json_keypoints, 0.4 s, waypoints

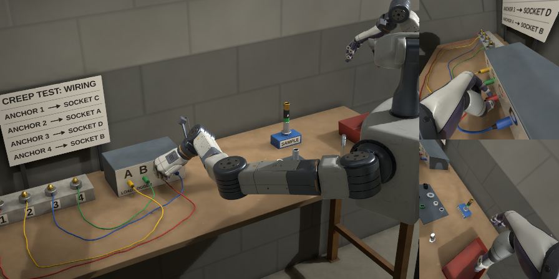R 365 -458 361, 0 0 -100, 100 0 0, 96, tips 15 -12 123, 21 106 124, 4 106 125, -13 107 122, -28 104 102. L 792 187 60, 46 -20 -87, -41 -91 0, 0, tips 13 -37 123, 16 -58 125, 7 -45 63, -10 -43 56, -22 -41 51. Base. Camera -395 1374 1022, 56 -69 -45, -79 -61 -4
{"right": {"points": [364.7, -458.0, 480.6, 307.1, -458.2, 360.4, 423.1, -458.1, 360.8], "thumb": [14.9, -12.0, 123.1], "index": [21.1, 105.7, 124.2], "middle": [3.9, 106.2, 125.3], "ring": [-12.5, 106.7, 121.6], "little": [-28.1, 104.4, 102.2]}, "left": {"points": [737.2, 211.3, 164.2, 787.9, 177.9, 60.2, 796.1, 196.2, 60.2], "thumb": [12.7, -37.0, 123.1], "index": [15.8, -58.2, 124.9], "middle": [6.9, -45.1, 62.9], "ring": [-9.9, -42.9, 55.9], "little": [-21.7, -41.5, 50.9]}, "base": [0.0, 0.0, 0.000]}

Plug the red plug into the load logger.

{"right": {"points": [368.2, -459.2, 479.1, 310.3, -459.2, 359.0, 426.3, -459.1, 359.1]}, "left": {"points": [750.5, 204.6, 160.0, 801.2, 170.6, 56.2, 809.5, 188.8, 56.2], "thumb": [18.4, -62.0, 112.1], "index": [21.3, -32.2, 112.0], "middle": [6.9, -44.8, 62.6], "ring": [-10.4, -42.6, 55.9], "little": [-21.1, -40.6, 51.8]}, "base": [0.1, 0.3, 0.000]}
